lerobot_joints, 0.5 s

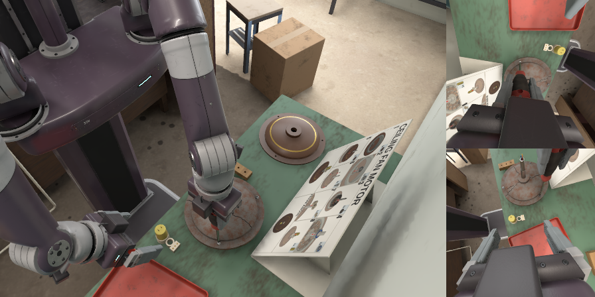R joints 22 14 59 88 51 45 -154, 369 -183 206, 4 58 -82, 100 -7 0, 94. L joints -31 42 26 71 0 41 -60, 466 -54 208, 0 0 -100, -100 1 0, 33. Torso joints 864. Base. Camera 676 -288 865, -38 47 -80, 78 63 0
{"right_j1.pos": 22.2, "right_j2.pos": 13.8, "right_j3.pos": 59.4, "right_j4.pos": 87.6, "right_j5.pos": 51.4, "right_j6.pos": 44.5, "right_j7.pos": -153.8, "right_grip.pos": 100, "left_j1.pos": -30.8, "left_j2.pos": 41.8, "left_j3.pos": 25.9, "left_j4.pos": 71.1, "left_j5.pos": 0.2, "left_j6.pos": 41.1, "left_j7.pos": -59.6, "left_grip.pos": 35, "t1.pos": 863.6, "forward.pos": 0.0, "left.pos": 0.0, "turn_left.pos": 0.0}

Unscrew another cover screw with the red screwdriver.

{"right_j1.pos": 22.2, "right_j2.pos": 13.8, "right_j3.pos": 59.3, "right_j4.pos": 87.6, "right_j5.pos": 51.4, "right_j6.pos": 44.5, "right_j7.pos": -153.7, "right_grip.pos": 100, "left_j1.pos": -31.0, "left_j2.pos": 40.9, "left_j3.pos": 26.4, "left_j4.pos": 72.1, "left_j5.pos": -0.1, "left_j6.pos": 40.5, "left_j7.pos": -100.1, "left_grip.pos": 25, "t1.pos": 863.6, "forward.pos": -0.1, "left.pos": 0.1, "turn_left.pos": 0.0}
